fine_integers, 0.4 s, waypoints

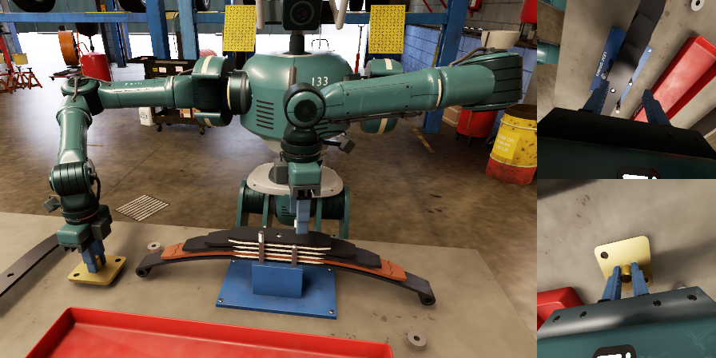R 402 -400 36, 0 0 -100, -100 -2 0, 18. L 396 40 195, 0 0 -100, 97 25 0, 59. Base. Camera 934 64 540, -88 -13 -45, -15 99 0
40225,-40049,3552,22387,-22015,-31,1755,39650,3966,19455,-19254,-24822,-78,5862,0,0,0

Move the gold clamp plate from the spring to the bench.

40211,-39979,2214,22419,-22024,-11,763,38184,361,17681,-21992,-22484,-32,5862,-13,-14,1
